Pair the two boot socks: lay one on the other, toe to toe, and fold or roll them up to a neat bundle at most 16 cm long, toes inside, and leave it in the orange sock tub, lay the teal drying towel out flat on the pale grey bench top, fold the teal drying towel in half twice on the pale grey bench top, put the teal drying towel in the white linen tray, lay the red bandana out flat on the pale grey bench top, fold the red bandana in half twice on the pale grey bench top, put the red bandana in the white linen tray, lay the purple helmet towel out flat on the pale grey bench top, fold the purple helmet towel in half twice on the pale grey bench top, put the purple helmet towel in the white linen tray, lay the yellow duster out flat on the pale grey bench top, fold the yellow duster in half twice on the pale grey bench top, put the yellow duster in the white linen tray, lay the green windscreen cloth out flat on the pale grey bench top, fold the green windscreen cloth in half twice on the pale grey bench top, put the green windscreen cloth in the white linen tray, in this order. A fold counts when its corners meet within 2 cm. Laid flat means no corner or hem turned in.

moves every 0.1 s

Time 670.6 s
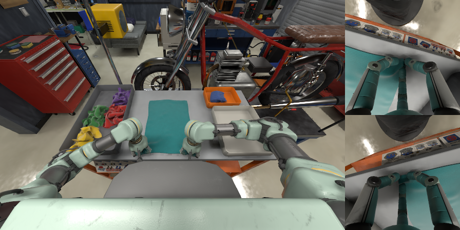C552 R522659307500600501430499572022t500484647i517510647m482510647e591597304 L456660310502600498430500429017t500514647i515491647m485491646e395618278 E500552

Rt500506500i494496499m505497500 Lt500494499i500500499m504503500
Ri498499499m505497500 Lt500494499
Rt500506500m505497500 Lt500494499m504503500
Rt500506499m506497499 Lt500494499m503503500
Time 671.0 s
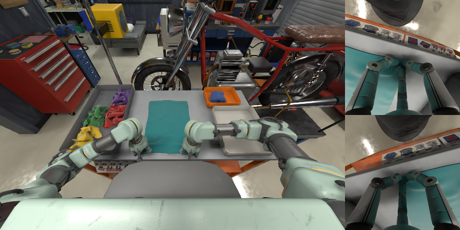C552 R521659307500600501430499572014t500490648i516510647m487508648e591597304 L456660310502600498430500429010t500509647i515491646m489492646e395618278 E500552

Rt500507499m506496499 Lt500496499i501499500m499501500
Rt500506497i494495497m507496496 Lt500491495i490505496m509507495
Rt500514492i483489491m517489490 Lt500483490i480511489m519513488
Rt500522486i474484483m526484481 Lt500478486i473516483m525517481
Rt500523485i473483481m527482479 Lt500479486i477515484
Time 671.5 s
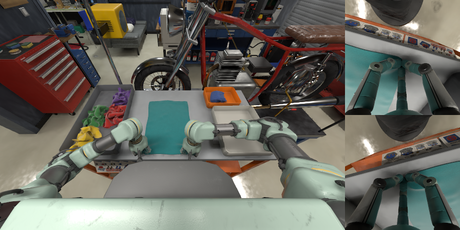C552 R522660307500600501430499572006t500493647i512508646m491508647e591597304 L456660310501600498430500429000t500505646i507497642m492492645e395618278 E500552

hold
Ri476485483 Li483507488
R501499499500501500500 L500500499
R501491499500504503500 L500492498500496497500e498500497
